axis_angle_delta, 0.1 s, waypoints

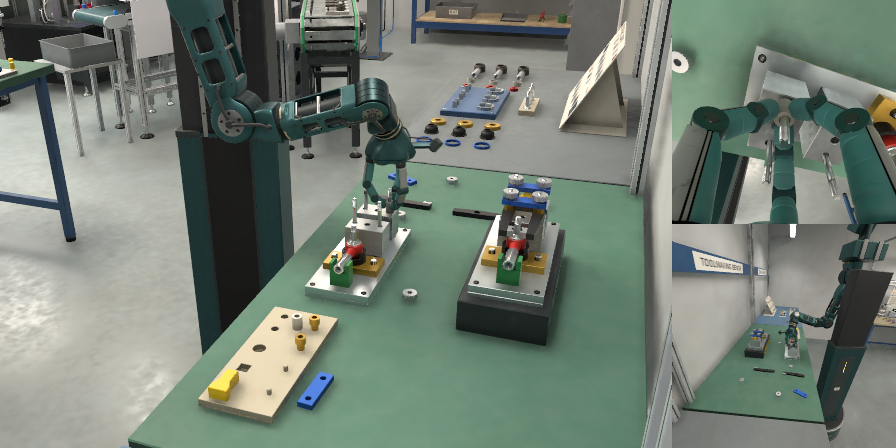R 18 375 101, 0 2 -100, 93 -37 -1, 11, tips 0 -14 152, 12 7 152, -13 7 152. Base. Camera 1375 529 699, -89 -18 -43, -19 98 -2

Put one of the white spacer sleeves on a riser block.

position: 0.0 0.0 -0.1; rotation: -0.94 0.23 -0.26 0.7; gripper: 0.0; thumb: 0.0 1.1 -0.5; index: -1.6 -0.9 -0.9; middle: 1.5 -0.8 -0.8
base: 0.0 0.0 0.0
